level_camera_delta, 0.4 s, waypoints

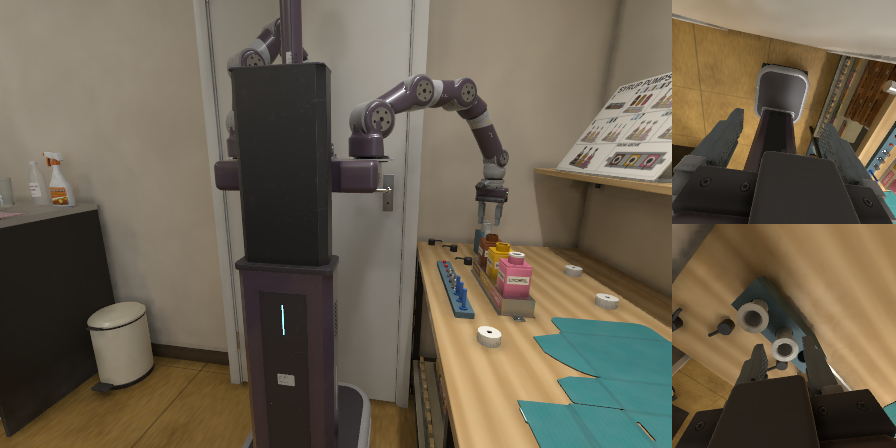R 555 254 1102, 0 100 0, 75 0 -66, 44. L -60 94 1189, 0 100 0, 98 0 -19, 94. Base. Camera 394, 0 23 97, 100 1 0

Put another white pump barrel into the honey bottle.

R501504500500500500476 L500500500500500500500 B500500500
